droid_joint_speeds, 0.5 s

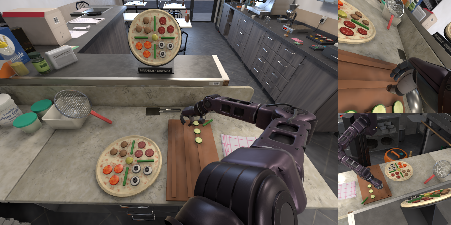R joints -44 72 26 91 91 -36 -24, 365 -492 69, 0 1 -100, 99 13 1, 19, tips 13 23 105, 20 54 106, 5 55 105, -8 34 55, -18 33 50. Torso joints 856. Base. Head -48 44. Camera 104 -65 630, 48 -53 -70, -75 -67 0

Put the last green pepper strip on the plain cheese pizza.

[-0.01, -0.17, 0.26, -0.54, 0.21, -0.15, -0.33, 0.77, 0.000, 0.000, 0.000, 0.000, 0.000, 0.000, 0.000, 0.000, 0.000, 0.000, 0.000, 0.000, 0.000, 0.000, 0.000, -0.002, 0.000, 0.000, 0.000, 0.00, 0.00]
